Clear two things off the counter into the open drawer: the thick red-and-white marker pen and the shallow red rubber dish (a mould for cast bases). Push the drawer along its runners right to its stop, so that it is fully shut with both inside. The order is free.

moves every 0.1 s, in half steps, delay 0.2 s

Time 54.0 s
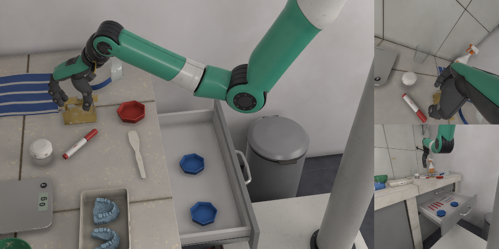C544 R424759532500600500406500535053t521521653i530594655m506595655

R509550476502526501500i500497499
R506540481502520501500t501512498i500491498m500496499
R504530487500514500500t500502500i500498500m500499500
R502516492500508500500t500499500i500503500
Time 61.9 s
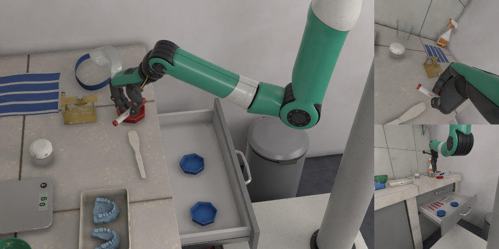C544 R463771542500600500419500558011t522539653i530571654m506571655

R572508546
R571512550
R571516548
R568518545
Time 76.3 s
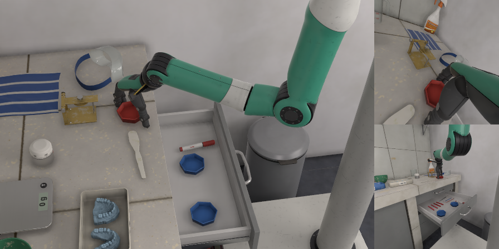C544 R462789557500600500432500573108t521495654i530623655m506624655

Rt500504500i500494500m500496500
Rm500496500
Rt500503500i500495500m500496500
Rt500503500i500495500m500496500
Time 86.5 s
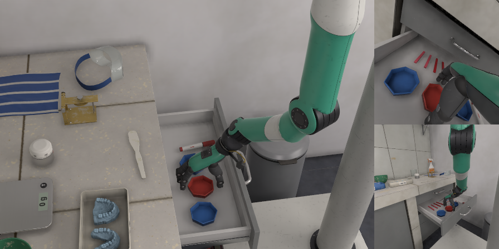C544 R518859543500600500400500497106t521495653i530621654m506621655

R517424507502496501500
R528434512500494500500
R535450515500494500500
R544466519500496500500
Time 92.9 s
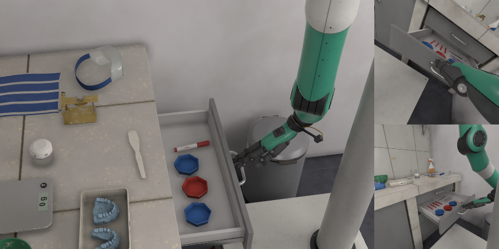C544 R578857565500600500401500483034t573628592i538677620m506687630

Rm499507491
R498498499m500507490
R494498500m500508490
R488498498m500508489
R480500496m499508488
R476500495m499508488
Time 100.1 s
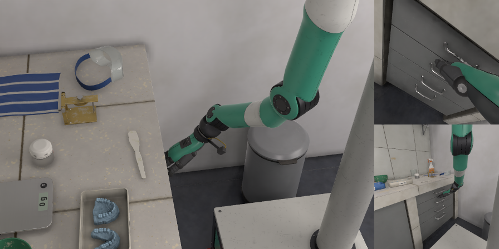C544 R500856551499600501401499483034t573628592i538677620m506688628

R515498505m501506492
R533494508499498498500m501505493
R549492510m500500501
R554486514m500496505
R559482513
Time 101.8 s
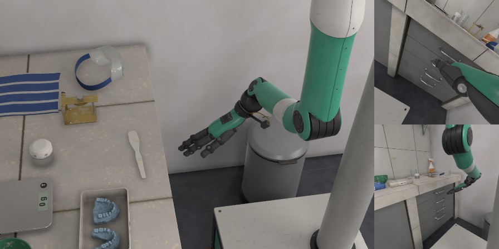C544 R533836560500600501402500482035t573628592i538677620m506689626

hold
hold
hold
hold
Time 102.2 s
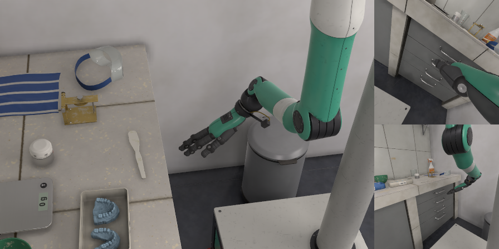C544 R534836560501600500402501482035t573628592i538677620m506689626

hold
hold
hold
hold
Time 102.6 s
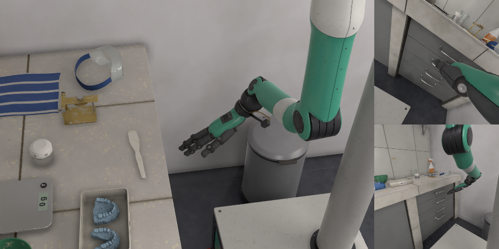C544 R534836560501600500402501482035t573628592i538677620m506689626

hold
hold
hold
hold
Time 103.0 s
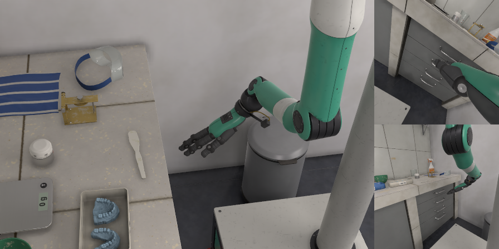C544 R534836560501600500402501482035t573628592i538677620m506689626

done
